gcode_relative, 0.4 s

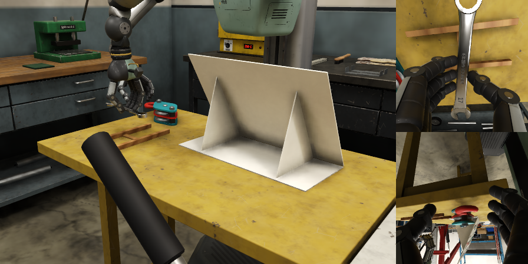R 378 -299 904, -11 67 -73, -99 -16 1, 79, tips 0 -49 145, 23 47 147, 0 48 146, -23 48 146. L 530 30 960, -4 0 -100, 98 18 -4, 13, tips 0 16 144, 23 -15 146, 0 -14 146, -23 -14 146. Base. Camera 864 1139 1263, -44 -84 -32, -89 46 0

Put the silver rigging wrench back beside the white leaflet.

T1 G91 G1 X0.0 Y0.0 Z0.0 A0.0 B0.0 C0.0 S79.9
T2 G91 G1 X20.2 Y40.9 Z-1.7 A-0.3 B-0.5 C16.4 S0.4
